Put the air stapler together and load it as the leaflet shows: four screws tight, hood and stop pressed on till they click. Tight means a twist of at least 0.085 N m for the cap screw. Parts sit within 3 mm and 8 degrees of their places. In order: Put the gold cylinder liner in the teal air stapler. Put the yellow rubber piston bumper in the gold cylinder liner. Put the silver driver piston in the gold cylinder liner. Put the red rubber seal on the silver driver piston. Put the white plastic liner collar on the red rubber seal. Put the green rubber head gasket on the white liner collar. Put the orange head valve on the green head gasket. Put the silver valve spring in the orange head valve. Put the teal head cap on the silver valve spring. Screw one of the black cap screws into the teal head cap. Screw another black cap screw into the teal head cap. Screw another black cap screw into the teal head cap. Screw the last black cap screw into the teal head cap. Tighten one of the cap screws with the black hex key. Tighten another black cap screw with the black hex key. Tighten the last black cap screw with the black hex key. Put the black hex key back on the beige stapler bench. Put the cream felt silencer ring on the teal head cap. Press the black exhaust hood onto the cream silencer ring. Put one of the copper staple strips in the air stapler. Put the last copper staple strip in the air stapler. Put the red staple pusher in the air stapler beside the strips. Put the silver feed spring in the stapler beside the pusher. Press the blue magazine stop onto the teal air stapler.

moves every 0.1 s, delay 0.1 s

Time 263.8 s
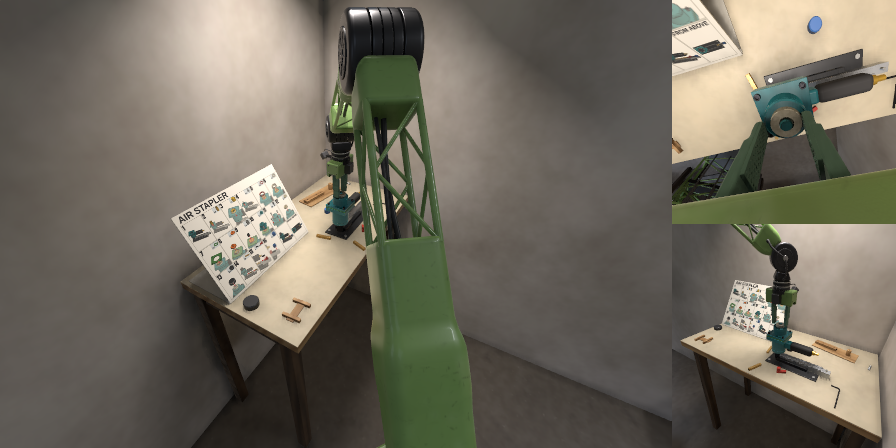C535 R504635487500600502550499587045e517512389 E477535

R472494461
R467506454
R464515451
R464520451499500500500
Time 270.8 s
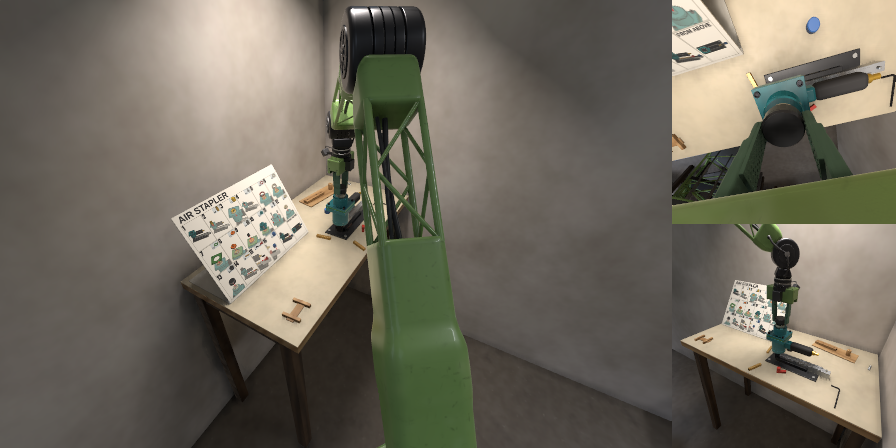C535 R505633488500600501550499587047e518512389 E477535

R500500500
hold
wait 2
R500500501
R500501501501499500500
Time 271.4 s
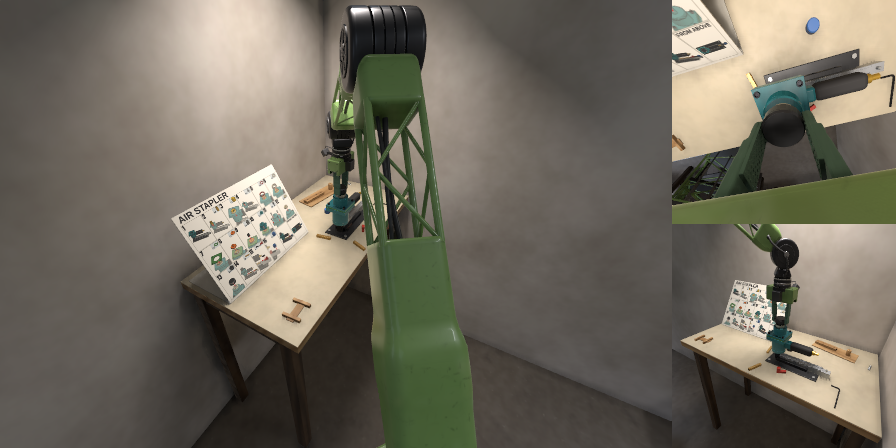C535 R505633488500600501550499587047e518511388 E477535

R501501501
R501500500
hold
hold
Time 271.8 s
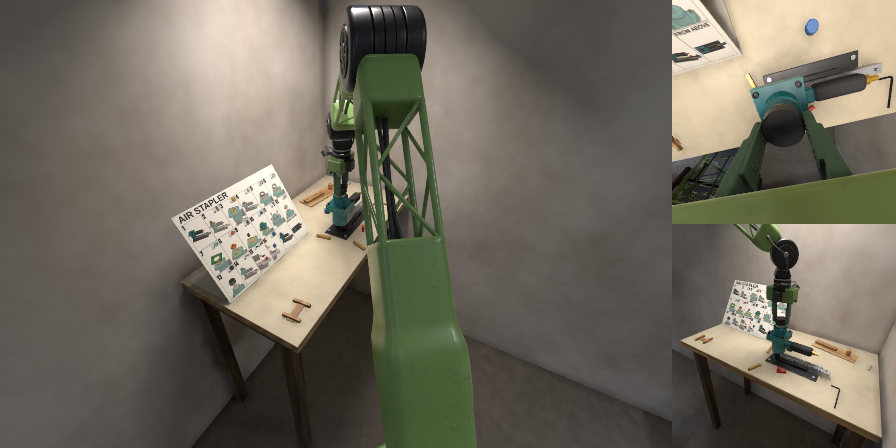C535 R505633488500600502549498587047e518511388 E477535

R500502500
R500504500
R500506500
R500507500
R500508500
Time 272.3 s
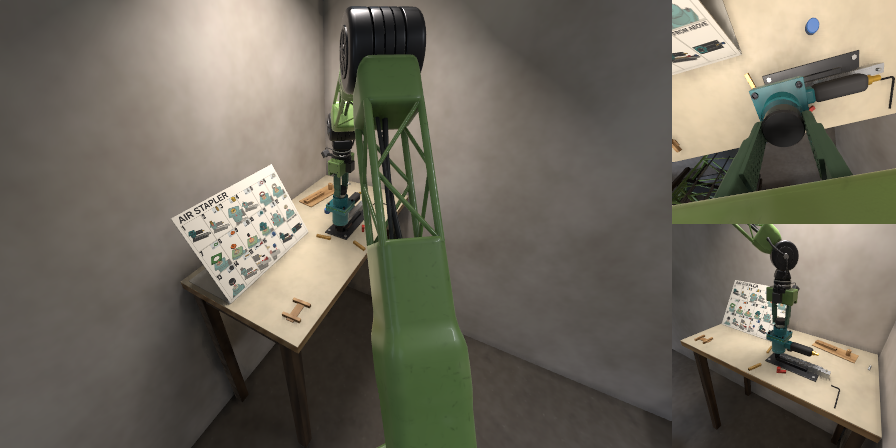C535 R505635489500600502549498587047e518512389 E477535

R500510501
R500512501
R500513501501500499500
R500512500
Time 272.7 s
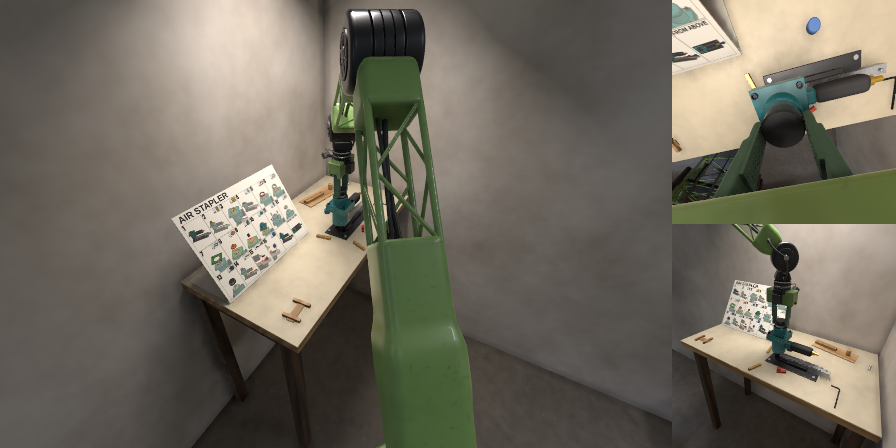C535 R505636489499600502549499587047e518513390 E477535

R500510500
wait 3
R500507500
R500505501
R500504500
R500502500
